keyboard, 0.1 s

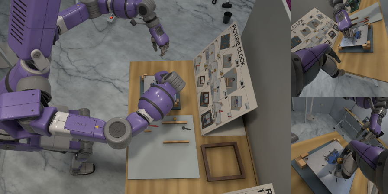R 34 1007 628, 0 100 0, -31 0 95, 12, tips 17 27 106, 17 66 108, 7 44 74, -10 40 66. L 32 966 820, 0 100 0, -64 0 77, 16, tips 15 -25 125, 15 -68 125, 6 -43 74, -10 -41 66. Base. Camera 1043, -3 86 50, 100 4 0

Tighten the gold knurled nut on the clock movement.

R> q10 L> x1
